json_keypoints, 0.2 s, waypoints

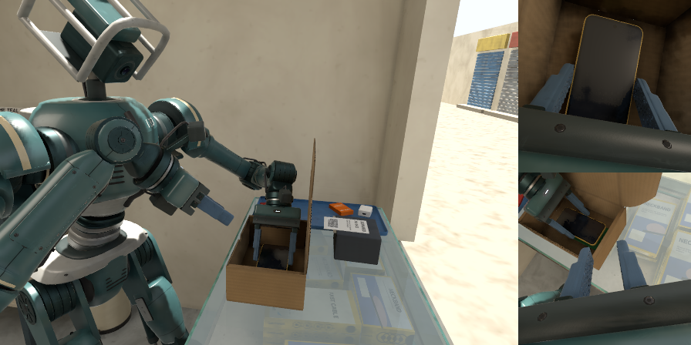R 403 -54 230, 37 65 -67, 87 -50 0, 30. L 416 137 45, 20 -54 -82, -94 -35 0, 70. Base. Camera 710 -472 466, -46 83 -30, 87 49 3
{"right": {"points": [358.6, -131.3, 309.4, 381.7, -41.4, 229.5, 424.7, -66.0, 229.6]}, "left": {"points": [391.8, 201.7, 143.1, 373.3, 121.6, 44.7, 458.0, 153.1, 44.6]}, "base": [0.0, 0.0, 0.000]}

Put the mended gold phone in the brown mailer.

{"right": {"points": [358.4, -131.4, 309.4, 381.5, -41.5, 229.5, 424.6, -66.1, 229.6]}, "left": {"points": [390.7, 200.7, 128.6, 377.9, 122.5, 30.2, 452.1, 150.3, 30.2]}, "base": [-0.2, 0.0, 0.000]}
